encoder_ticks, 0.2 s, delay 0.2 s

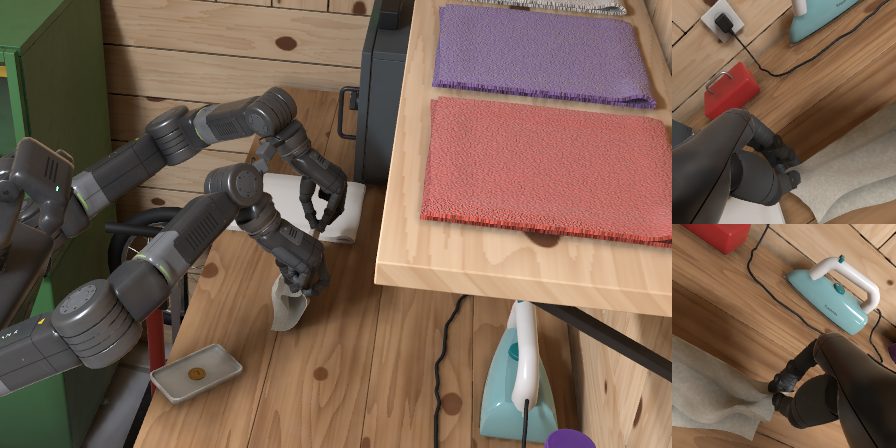R joints 143 4 -90 65 -94 86 -114, 637 57 88, 0 7 -100, 100 -5 0, 0, tips 13 39 123, 24 49 125, 6 60 123, -10 43 56, -22 42 51. L joints 136 46 -81 81 87 -86 32, 647 257 86, 0 -7 -100, -100 9 0, 0, tips 17 -35 124, 25 -48 125, 6 -45 124, -10 -43 56, -22 -41 51. Torso joints 76. Camera 805 -1278 1103, -7 83 -55, 99 12 5
3672,2090,1021,2787,982,3024,754,0,13,39,123,24,49,125,6,60,123,-10,43,56,-22,42,51,3592,2573,1129,2967,3036,1074,2410,0,17,-35,124,25,-48,125,6,-45,124,-10,-43,56,-22,-41,51,76

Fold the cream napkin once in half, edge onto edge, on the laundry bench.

3703,2106,1035,2824,1012,3040,752,0,16,48,120,21,40,122,6,60,123,-11,42,56,-22,42,51,3642,2591,1120,3004,3060,1033,2450,0,16,-48,120,21,-41,122,6,-42,123,-10,-42,56,-21,-41,51,76
